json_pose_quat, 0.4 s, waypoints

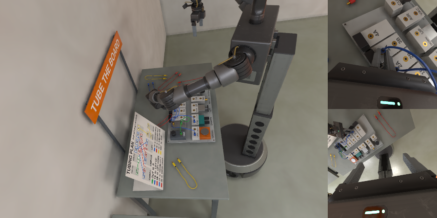R 377 -67 1403, 0 0 -100, 0 -100 0, 110. L 502 203 927, -27 -62 -74, -91 41 -1, 11. Base. Camera -25 1034 2083, 39 -51 -77, -89 -41 -18
{"right": {"position": [0.377, -0.067, 1.403], "rotation": [0.000, -1.000, 0.000, -0.001], "gripper": 0.110}, "left": {"position": [0.502, 0.203, 0.927], "rotation": [0.301, 0.504, -0.784, 0.203], "gripper": 0.011}, "base": [0.000, 0.000, 0.000]}

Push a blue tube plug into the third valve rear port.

{"right": {"position": [0.381, -0.067, 1.402], "rotation": [0.000, -1.000, 0.000, 0.000]}, "left": {"position": [0.503, 0.202, 0.924], "rotation": [0.300, 0.506, -0.784, 0.198], "gripper": 0.022}, "base": [0.000, 0.000, -0.001]}
